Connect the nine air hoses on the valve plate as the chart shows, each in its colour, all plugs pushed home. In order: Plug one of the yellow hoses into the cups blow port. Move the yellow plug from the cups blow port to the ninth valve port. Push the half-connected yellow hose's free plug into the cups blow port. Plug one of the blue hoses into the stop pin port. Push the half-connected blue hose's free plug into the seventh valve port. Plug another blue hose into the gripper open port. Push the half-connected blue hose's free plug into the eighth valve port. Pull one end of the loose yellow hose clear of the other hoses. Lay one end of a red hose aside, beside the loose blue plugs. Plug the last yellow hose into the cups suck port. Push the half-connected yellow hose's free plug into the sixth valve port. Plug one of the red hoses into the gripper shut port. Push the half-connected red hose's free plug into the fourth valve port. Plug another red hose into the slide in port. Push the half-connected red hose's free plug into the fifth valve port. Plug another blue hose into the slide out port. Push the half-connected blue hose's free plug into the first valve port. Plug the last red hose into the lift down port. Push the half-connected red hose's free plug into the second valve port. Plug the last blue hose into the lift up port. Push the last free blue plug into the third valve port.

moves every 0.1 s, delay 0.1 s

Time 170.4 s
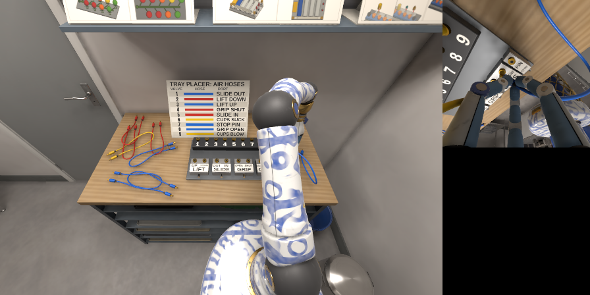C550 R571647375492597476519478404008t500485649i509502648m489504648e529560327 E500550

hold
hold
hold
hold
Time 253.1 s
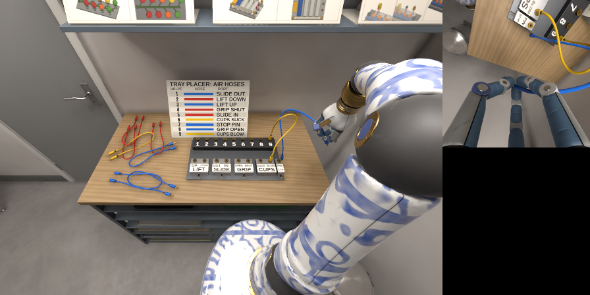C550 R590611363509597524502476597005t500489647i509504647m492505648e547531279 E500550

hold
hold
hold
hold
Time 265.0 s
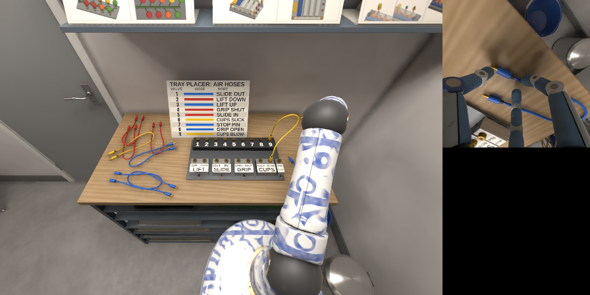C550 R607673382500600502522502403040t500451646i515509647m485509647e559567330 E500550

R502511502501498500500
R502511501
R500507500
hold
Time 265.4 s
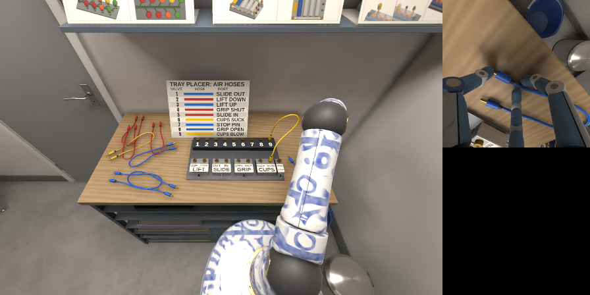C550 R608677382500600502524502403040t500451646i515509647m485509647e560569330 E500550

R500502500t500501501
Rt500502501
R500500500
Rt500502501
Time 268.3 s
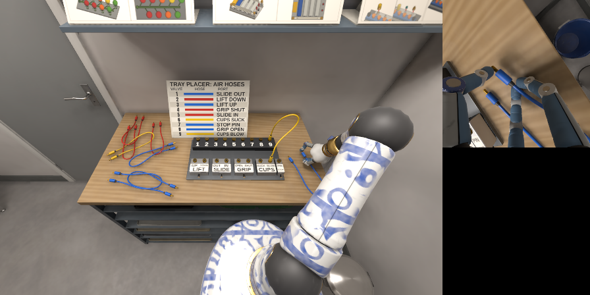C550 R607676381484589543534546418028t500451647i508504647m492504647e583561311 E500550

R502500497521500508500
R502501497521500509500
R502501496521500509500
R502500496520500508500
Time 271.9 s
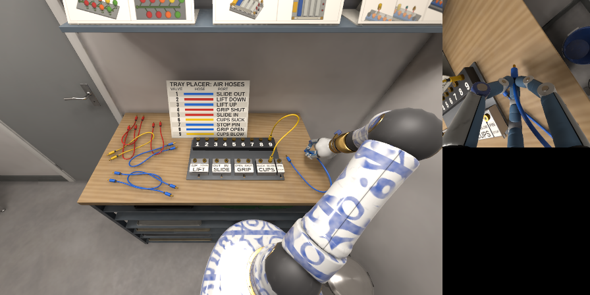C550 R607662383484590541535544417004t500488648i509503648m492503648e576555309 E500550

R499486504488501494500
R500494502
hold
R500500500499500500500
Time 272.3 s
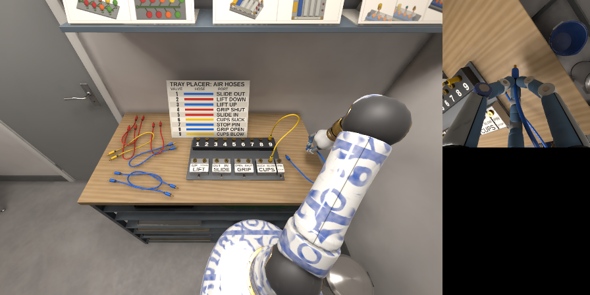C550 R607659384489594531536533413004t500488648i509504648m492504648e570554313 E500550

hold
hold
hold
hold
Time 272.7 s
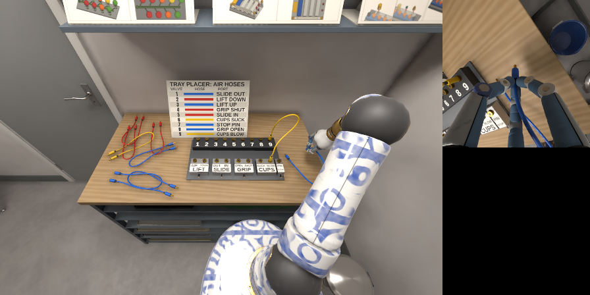C550 R607659384489595531536532412004t500488648i509504648m492504648e569554313 E500550

hold
R499486499491496500500
R498471497482493499500
R498465496478491498500
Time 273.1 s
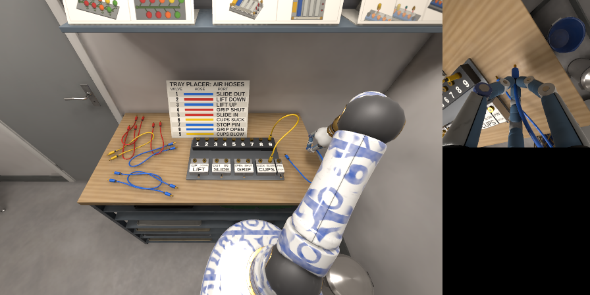C550 R606653383488598519540522411004t500488648i509504648m492504648e567555316 E500550

R498466494477491499500
R498466494477490499500
R498466496479488499500
R497466495483484499500
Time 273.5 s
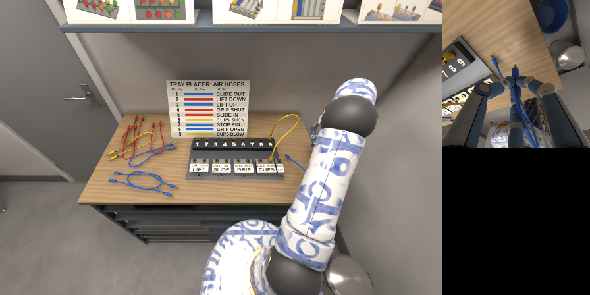C550 R606639381490599487554494416004t500488648i509504648m492504648e565562323 E500550

R495468493487480500500
R493471492491478500500
R493475492494477500500
R494479491497477499500
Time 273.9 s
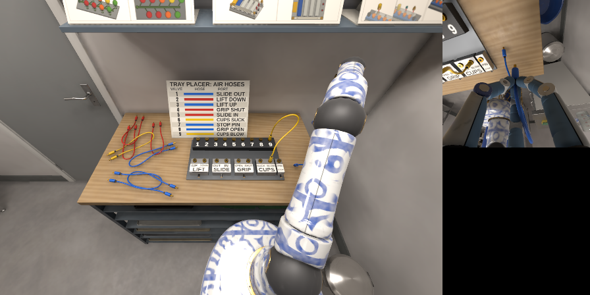C550 R603626378498596472576484437004t500488648i509504648m492504648e562563325 E500550

R495481490498477499500
R495482489499477500500
R495484490499477500500
R495484491499477500500
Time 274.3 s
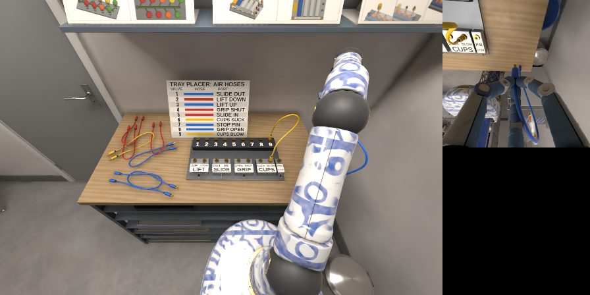C550 R601619374508596472593482467004t500488648i509504648m492504648e557554319 E500550

R495484491499477500500
R495487491499477500500
R494490492500477500500
R493491493500477501500
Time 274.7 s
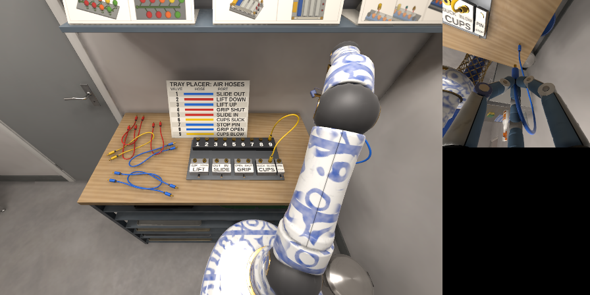C550 R599614371517595476598482500004t500488648i509504648m492504648e553547312 E500550

R492492492500477501500
R491493492500477501500
R491494492500477501500
R491496492500477500500
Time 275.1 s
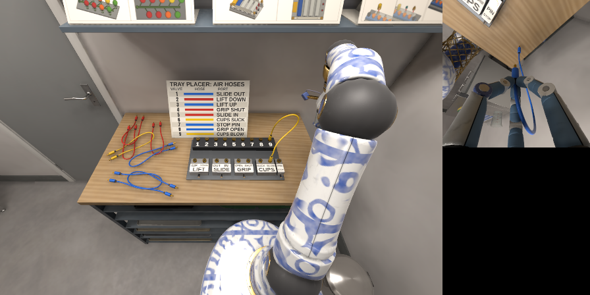C550 R595611369523596483593483533004t500488648i509504648m492504648e550541304 E500550

R490498492500477500500
R490499492500477500500
R491499493500477500500
R491500493501477500500
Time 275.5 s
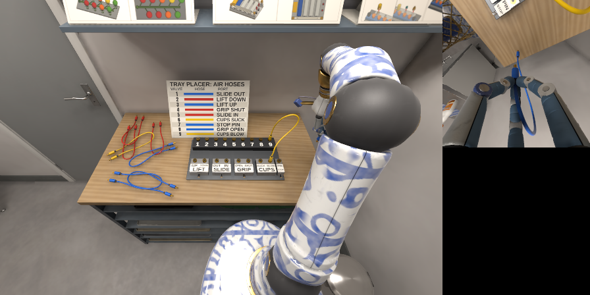C550 R590611366528596492576483562004t500488648i509503648m491503648e547536294 E500550

R490501493501477500500
R489501493500477499500
R489500493500477498500
R489500493500477498500
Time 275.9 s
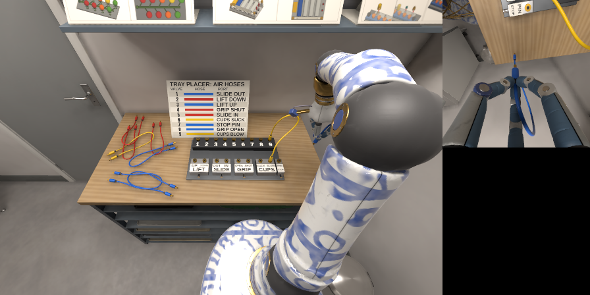C550 R585611363530595502551482584004t500488648i509503648m491503648e544532285 E500550

R489501493500478497500
R492500494500482497500
R494500496500487498500
R497500498499493499500
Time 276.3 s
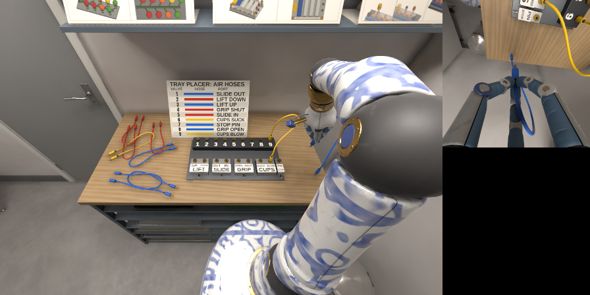C550 R581611360532594511526480595004t500488648i509503648m491503648e542530278 E500550

hold
hold
hold
hold
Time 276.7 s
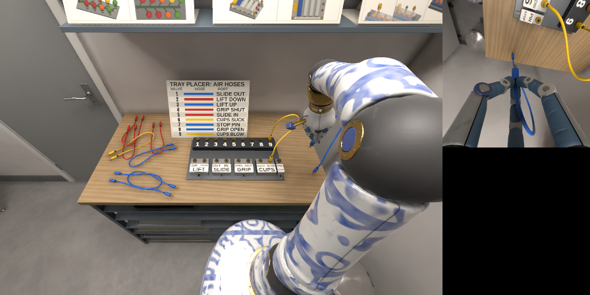C550 R581612360532594511524481595004t500488648i509503648m491503648e541530278 E500550

hold
hold
hold
hold
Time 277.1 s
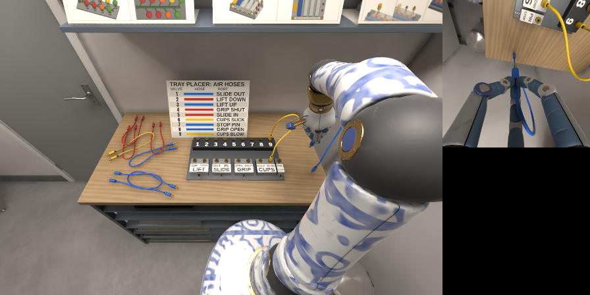C550 R581612360532594511524481595004t500488648i509503648m491503648e541530278 E500550

hold
R497517503500502500500
R493535507500505500500
R490545511499505500500
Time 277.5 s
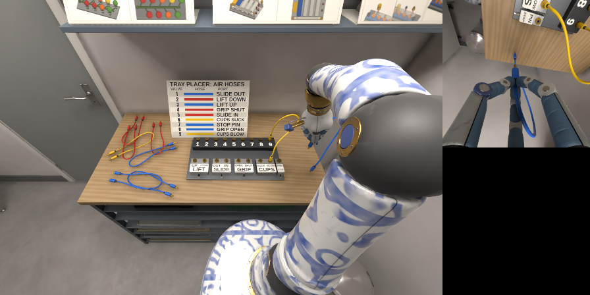C550 R580619361532594509527481594004t500488648i509503648m491503648e542531282 E500550

R489545512499505500500
R487542514500504500500
R485538518501503500500
R481534522501503500500e502514532
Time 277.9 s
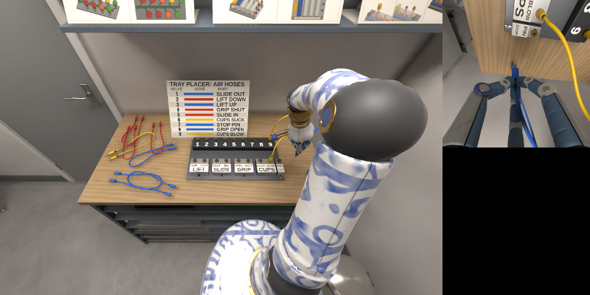C550 R574637368533594506533482593004t500488648i509503648m491503648e543536295 E500550

R480531524
R483524520500501500500
R488516514
R494508507
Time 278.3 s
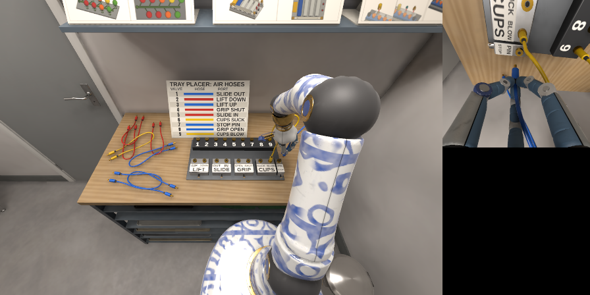C550 R568647376533594505535482592004t500488648i509503648m491503648e543541306 E500550

R498503502501500500500
R500500500
hold
hold
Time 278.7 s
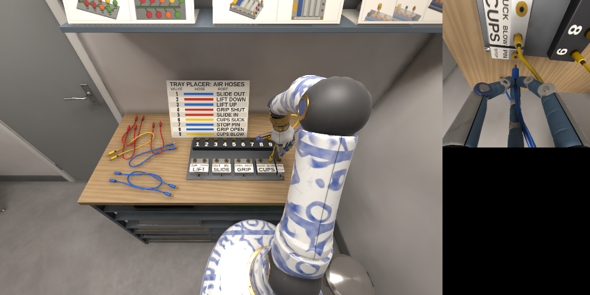C550 R567648377533594506535482592004t500488648i509503648m491503648e542542307 E500550

hold
hold
R497508500
R493514500
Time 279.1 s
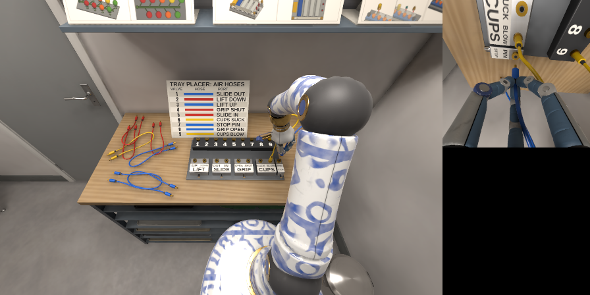C550 R567649377533594506535482592004t500488648i509503648m491503648e542542307 E500550

R494511501
R498504500
hold
R500500500
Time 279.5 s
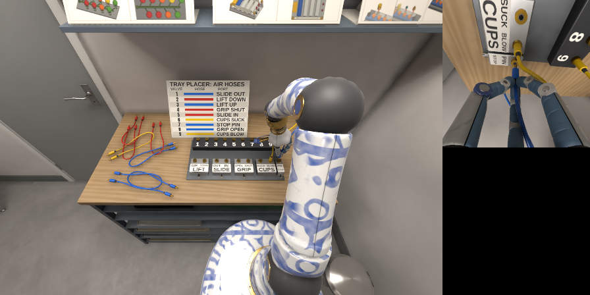C550 R565652377533594506535482592004t500488648i509504648m491503648e542543309 E500550

hold
hold
hold
R500501500
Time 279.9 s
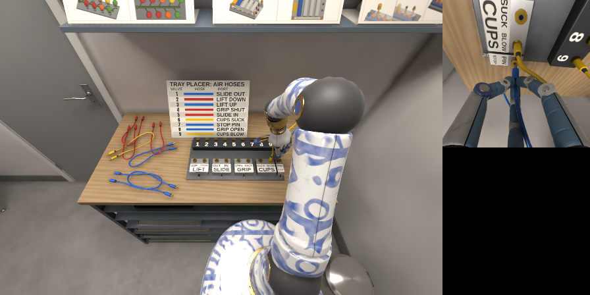C550 R565652377533594506535482592004t500488648i509504648m491503648e542543309 E500550

R500503500
R501505499
R501506499
R502505499
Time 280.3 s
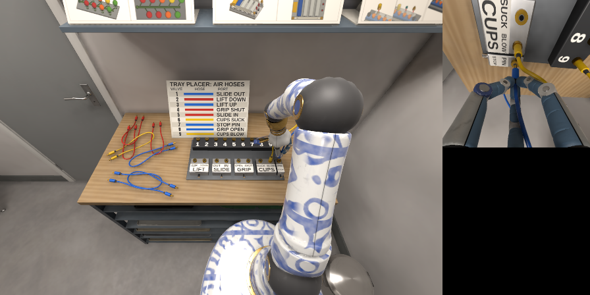C550 R565654377533594506535482592004t500488648i509504648m491503648e542544310 E500550

R503505500
R503504500
R503504501
R502503500
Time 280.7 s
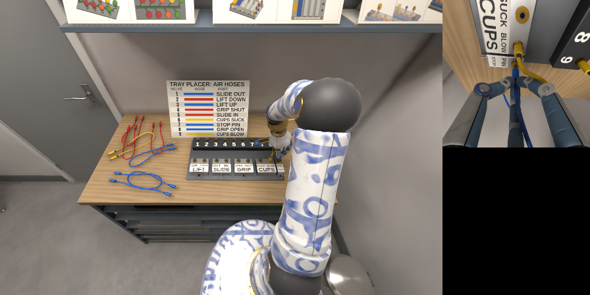C550 R567656377533594506536482592004t500489648i509504648m491503648e542544311 E500550

R501503500
hold
hold
hold
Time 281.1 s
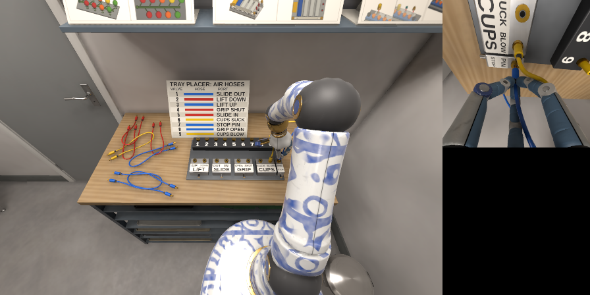C550 R567656377533594506536482592004t500489648i509504648m491503648e542545311 E500550

hold
hold
R499501499
R499503499
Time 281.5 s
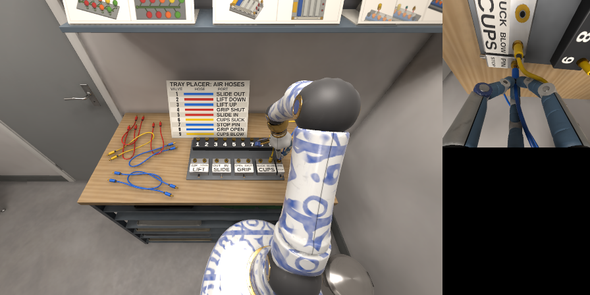C550 R567656377533594506535482592004t500489648i509504648m491503648e542545311 E500550

R500505499
R500506499
R500509499t500502497i497500498m502502498
R500510499i496500498m502504499
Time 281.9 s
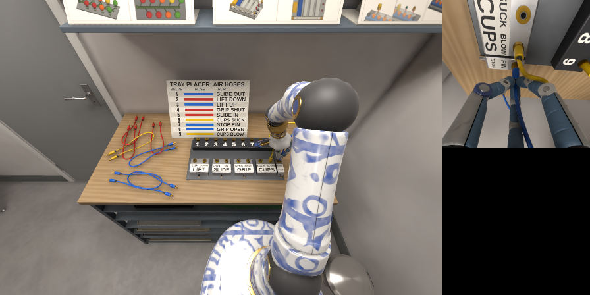C550 R567658377533594506536481592004t500489648i509505647m491504648e542545312 E500550

R500510499i495500497m502505499
R500510500t500503497i495497497m506502497
Ri496493497m508498496
Rt500501501i498490498m509494495
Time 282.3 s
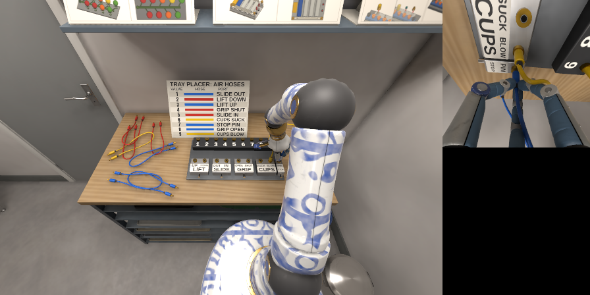C550 R566660377533594507535481592005t500491644i505509646m491509648e542546313 E500550

hold
hold
R501507499
R501509499
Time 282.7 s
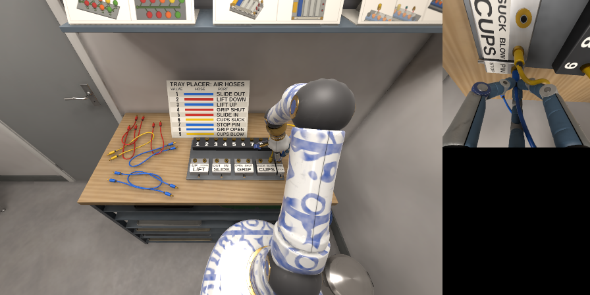C550 R566660377533594506535481592005t500490646i506507647m491508647e542546313 E500550

hold
Rt500500501m503493498
Ri498493498m503491498
Rm502490498
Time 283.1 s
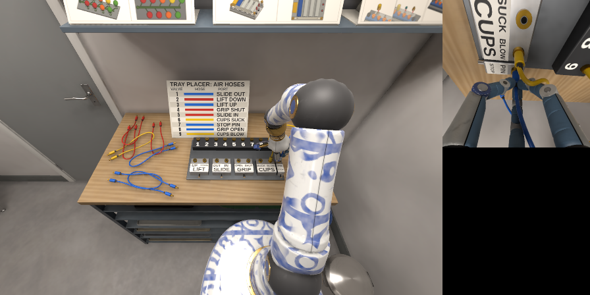C550 R566661377533594507535481592005t500490646i506507646m491507648e542546314 E500550

Rt500497500i505499500m498499498
R500505499t500491500i512502500m493503498
R499502498t500486500i516504500m490506497
R499501498500500500500t500485501i517504500m490507498
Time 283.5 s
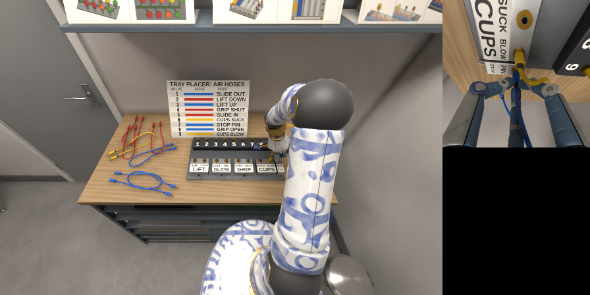C550 R566661376533594506535482592017t500482646i513509646m485508646e542546313 E500550

R499499499t500495500i514503500m495503500
Rt500501500m499501501
Ri507501501m502499501
Ri504501502
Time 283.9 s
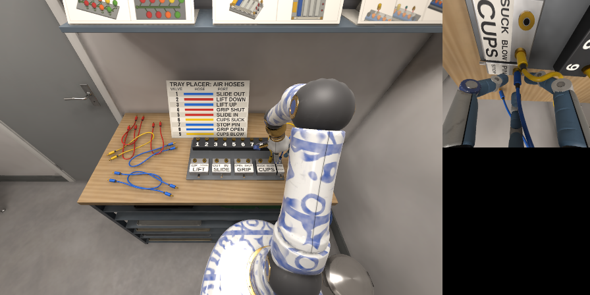C550 R566661376533594507535481592031t500478646i523511645m481511646e542546313 E500550

R499490501i502501502
R498477501i501501502
R498468501i500501501
R499467501i499501501
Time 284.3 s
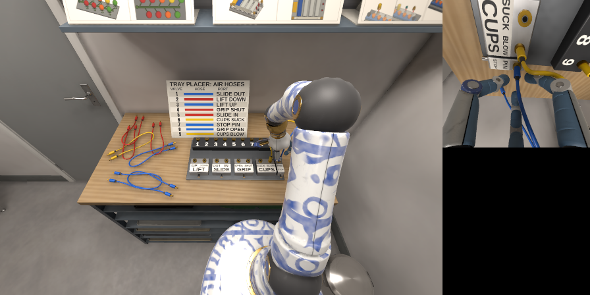C550 R565653376533594507535481592029t500479646i523511647m482510646e541543308 E500550

R499473501
R500480500i497500500
R500488500i496499499
hold
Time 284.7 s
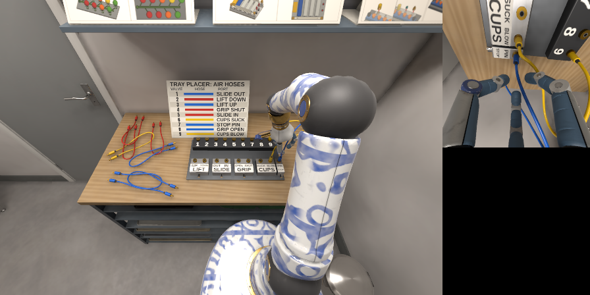C550 R565644376533594507535481592028t500479646i521512647m482510646e541540304 E500550

hold
hold
hold
hold
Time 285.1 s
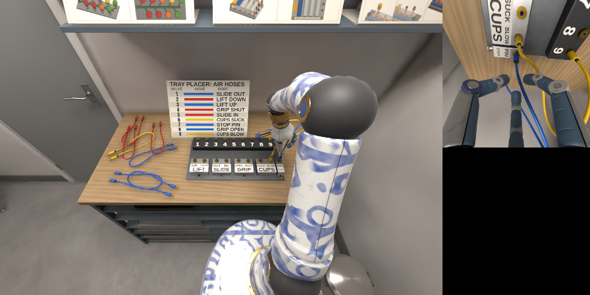C550 R565644376533594506535481592027t500479646i519511647m482510646e541540304 E500550

hold
hold
R499497482497495504500t500496500i503502500m496502500
R499494465495490508500
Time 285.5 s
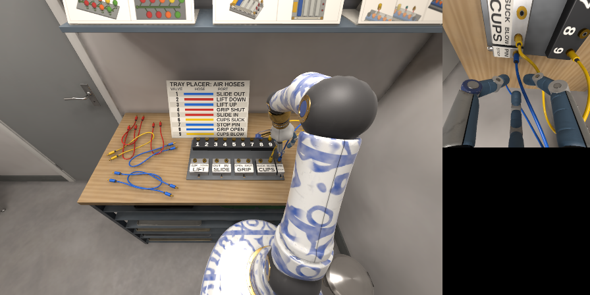C550 R565644373531595506533484593028t500478646i519511647m482511646e542539302 E500550

R507497458494488510500
R516504460493488511500
R524509466493488511500
R530512470494488511500
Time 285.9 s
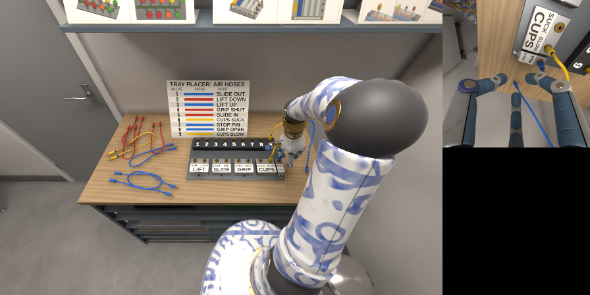C550 R570645357516599502518496598035t500475646i522513647m478512646e547535292 E500550

R535515479495488511500
R537517488496489510500
R532515495497491508500
R523512498498493506500
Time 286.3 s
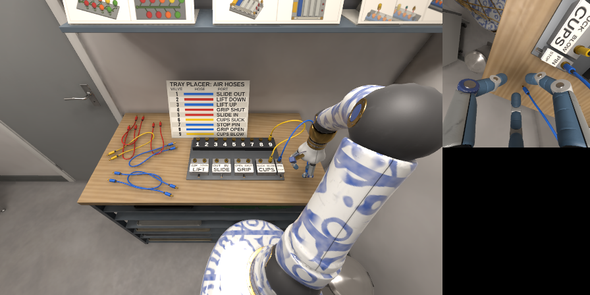C550 R583651350502600497502503600035t500475646i522513647m478512646e557538294 E500550

R512507499
hold
hold
R500499499
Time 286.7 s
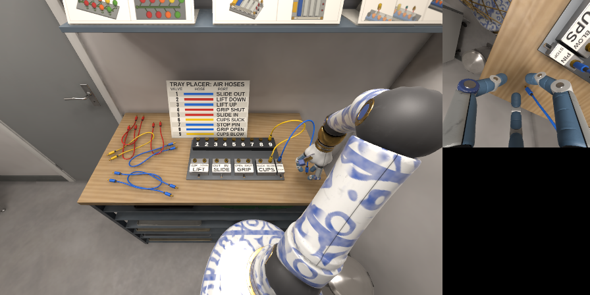C550 R587653350499600496499504600035t500475646i522513647m478512646e560539296 E500550

Rt500486500i496498500m504498500
hold
hold
Rt500496500
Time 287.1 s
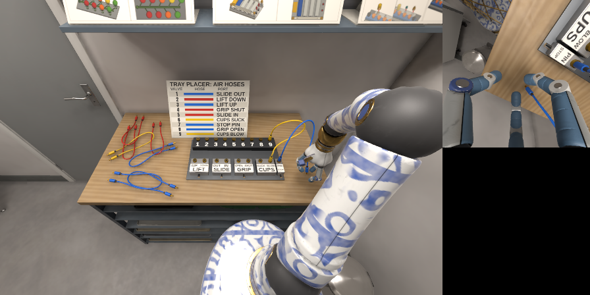C550 R587653350499600496499504600038t500462646i519511647m481511646e560539296 E500550

hold
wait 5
R507502512501495500500
R514505523502490500500
R517508528502488501500
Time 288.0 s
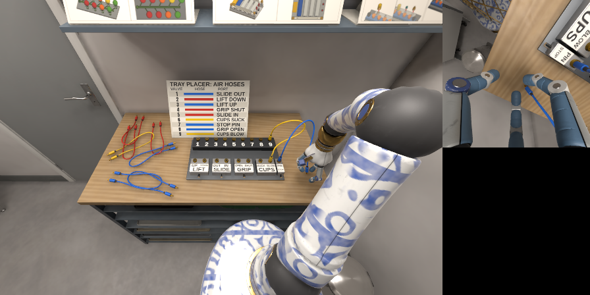C550 R589653353500600497494503600038t500461646i518511647m482510646e563541299 E500550

R516509527502488500500
R515510526503489500500
R514513524503490500500
R510519519502493500500
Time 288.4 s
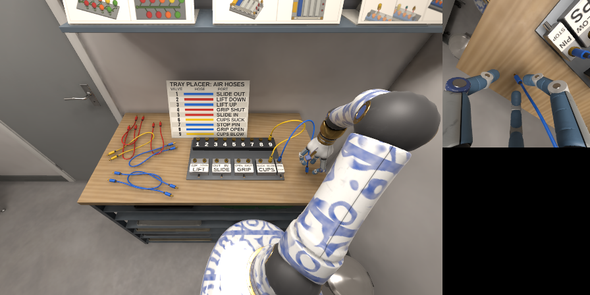C550 R595657364499600500478500598038t500461646i518511647m482510646e569548306 E500550

R504525513
R500524507501499499500
R499518504
R499509501
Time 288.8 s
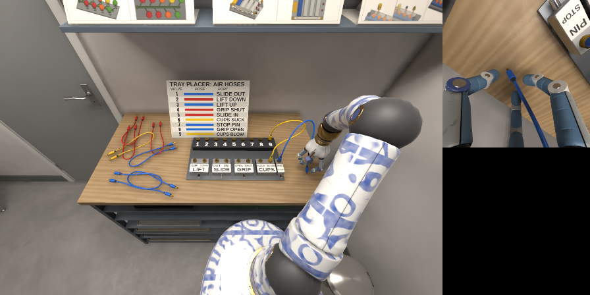C550 R597667369499600501473499596038t500461646i518511647m482510646e572554311 E500550

hold
hold
Ri496497501m504498501
hold
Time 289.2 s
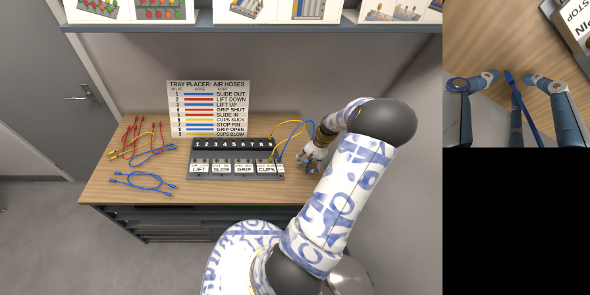C550 R597668369499600501473499596038t500461646i518511647m482510646e572554312 E500550

hold
R500500500i496498500m504498500
Ri496498500m504498500
Ri495497500m504498500
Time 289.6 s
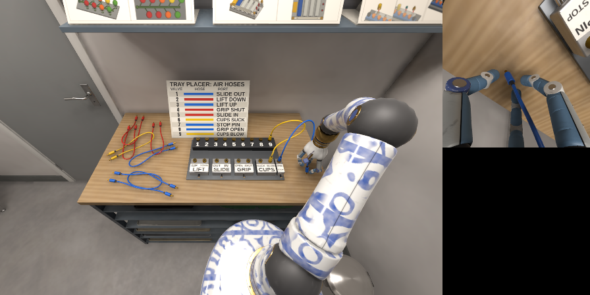C550 R597668369499600501473499596031t500461646i514508648m486508647e572554312 E500550

Ri495497499m504497500
Ri495497499m505497499
hold
hold
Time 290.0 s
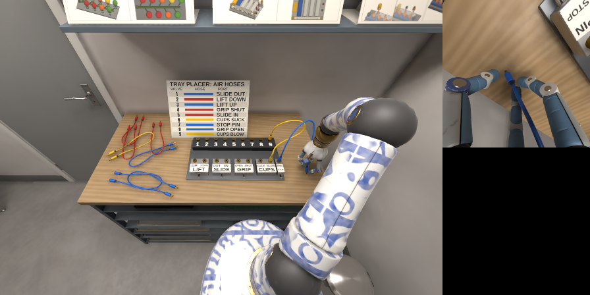C550 R597668369499600501473499596023t500461646i508505647m491505647e572554312 E500550

hold
hold
hold
R502496497495505499500
